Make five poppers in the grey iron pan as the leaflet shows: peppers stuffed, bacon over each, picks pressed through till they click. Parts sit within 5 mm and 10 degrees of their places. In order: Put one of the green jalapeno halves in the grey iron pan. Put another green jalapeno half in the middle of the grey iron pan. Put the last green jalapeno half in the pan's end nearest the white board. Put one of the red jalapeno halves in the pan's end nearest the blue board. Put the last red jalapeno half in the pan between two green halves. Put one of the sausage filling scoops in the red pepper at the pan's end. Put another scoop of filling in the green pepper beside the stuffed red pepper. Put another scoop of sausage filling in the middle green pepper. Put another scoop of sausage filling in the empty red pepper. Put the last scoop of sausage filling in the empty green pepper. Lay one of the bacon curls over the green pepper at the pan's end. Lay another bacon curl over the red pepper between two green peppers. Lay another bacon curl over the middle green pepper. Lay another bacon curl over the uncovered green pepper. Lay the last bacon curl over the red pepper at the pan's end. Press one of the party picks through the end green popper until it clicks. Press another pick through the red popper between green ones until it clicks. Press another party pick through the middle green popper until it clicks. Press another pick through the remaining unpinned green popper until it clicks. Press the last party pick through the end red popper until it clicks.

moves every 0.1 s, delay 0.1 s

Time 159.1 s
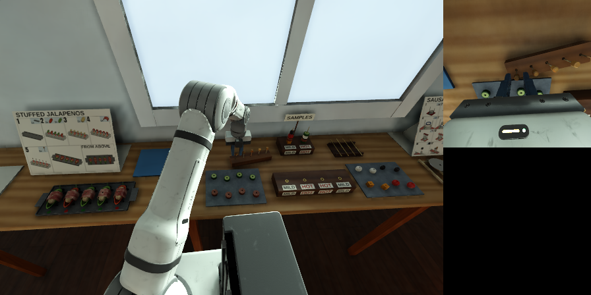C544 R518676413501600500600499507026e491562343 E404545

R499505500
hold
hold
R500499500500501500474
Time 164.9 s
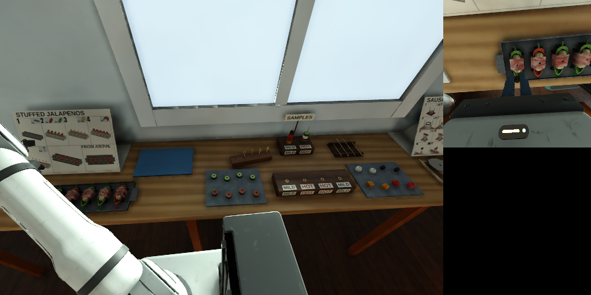C544 R321667360501600500600499507011e391567313 E404545

R498506500
R500502500
hold
hold
hold
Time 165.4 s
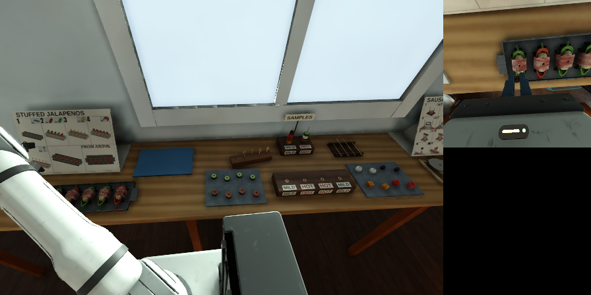C544 R321668360501600500600499507011e390568314 E404545

hold
R501500501
R503501501
R505502501
R505503501
R504504501
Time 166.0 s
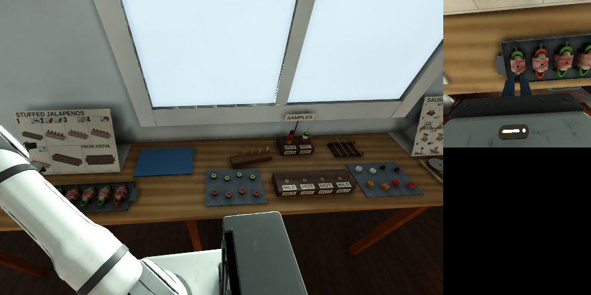C544 R322669361501600500600499507011e391568314 E404545

R502505501
R501506501
R501506501
R501506501
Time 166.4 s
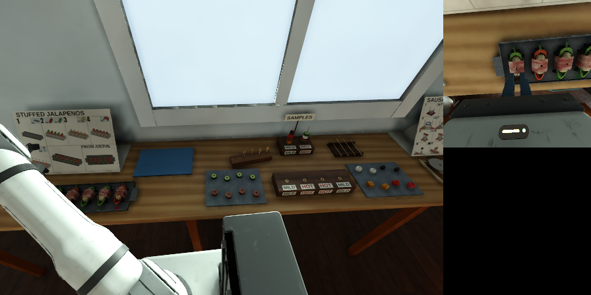C544 R323672361501600500600499507011e390569315 E404545

R501506500
R500506500
R500506500
R500506500
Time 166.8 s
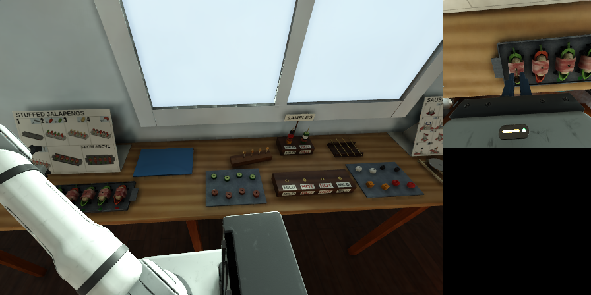C544 R323674361501600500600499507011e390570315 E404545

R500506499
R500505499
R500505500
R500506501
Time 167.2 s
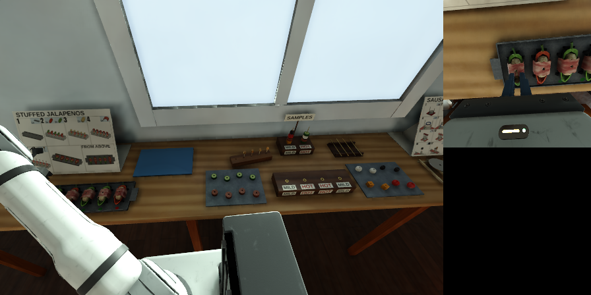C544 R323677361501600500600499507011e389571315 E404545

R500506501
R500506501
R500507501
R500500500
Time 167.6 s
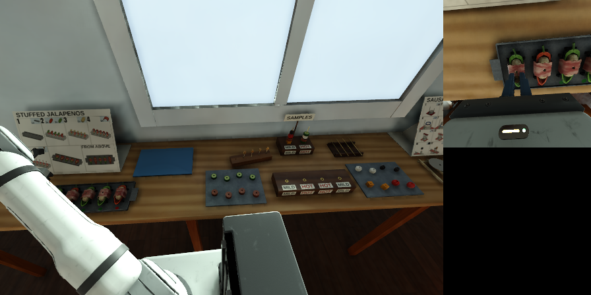C544 R322678361500600500600500507011e388572316 E404545

hold
hold
hold
hold
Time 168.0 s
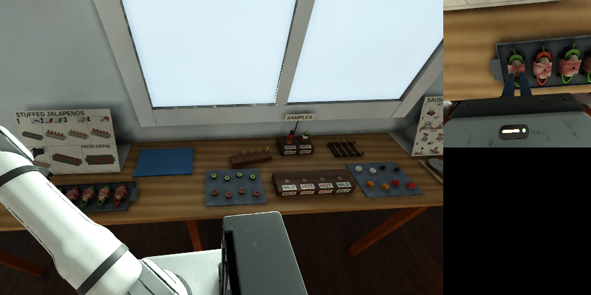C544 R323677361501600500600499507011e389572315 E404545

hold
R500500500500500500515
hold
hold
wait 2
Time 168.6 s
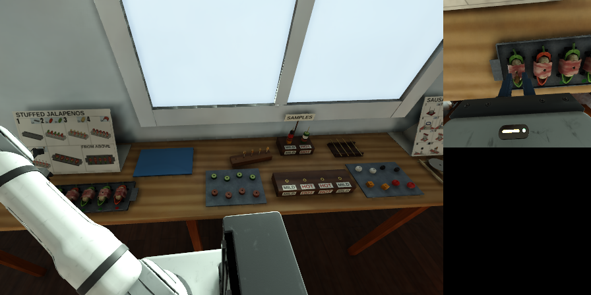C544 R323678361501600500600499507026e389572315 E404545

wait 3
R501493499
R502485500
R510475502
R521472505
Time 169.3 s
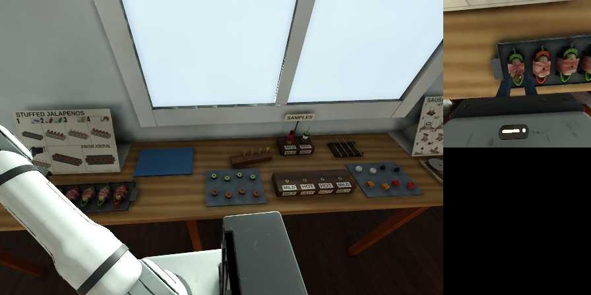C544 R323674361501600500600499507026e391568315 E404545

R540480511
R556492515
R564499517
R565499517
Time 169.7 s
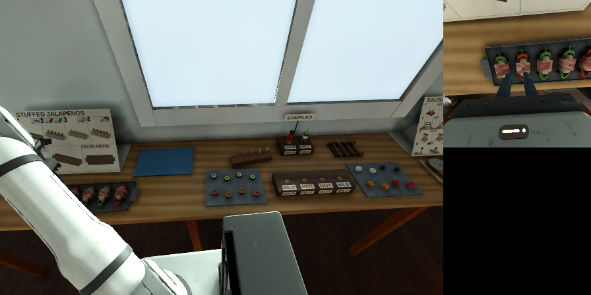C544 R341667366500600500600500507026e403556316 E404545

R566498517
R566498518
R565499518
R564500517
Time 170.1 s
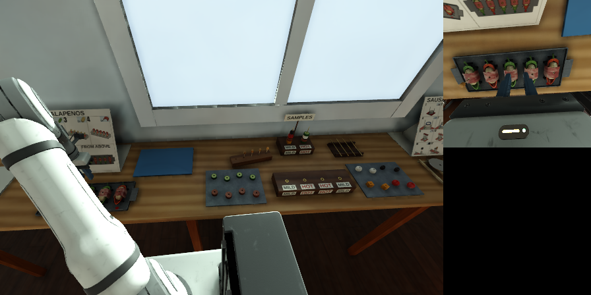C544 R372666374500600500600500507026e417547319 E404545

R564500518
R564499518
R565499518
R564499517
